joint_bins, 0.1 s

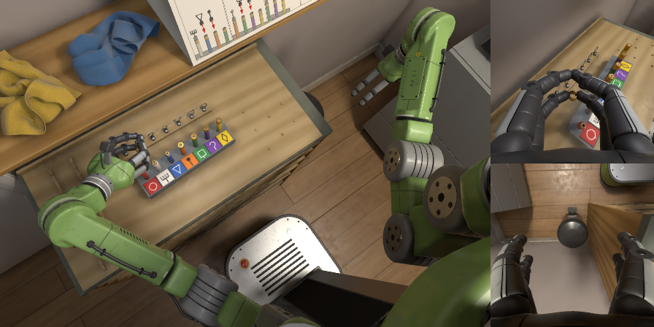R joints 42 -20 94 38 121 147 -11, 389 -470 75, 0 0 -100, 0 100 0, 126, tips 18 -74 147, 18 74 147, -18 74 147, -18 -74 147. L joints 27 -14 73 59 96 -121 69, 572 217 162, 49 -65 -57, -80 -59 -1, 0, tips 19 4 146, 18 -7 146, -18 -11 146, -18 13 146. Torso joints 649. Base. Camera 252 188 894, 18 -21 -96, -56 -82 8

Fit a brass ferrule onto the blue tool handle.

128 128 128 128 128 128 128 255 128 128 128 128 128 128 128 128 128 128 128 128 124 124 133 125 140 116 129 0 128 128 128 128 128 128 128 128 128 128 128 128 128 128 128 128
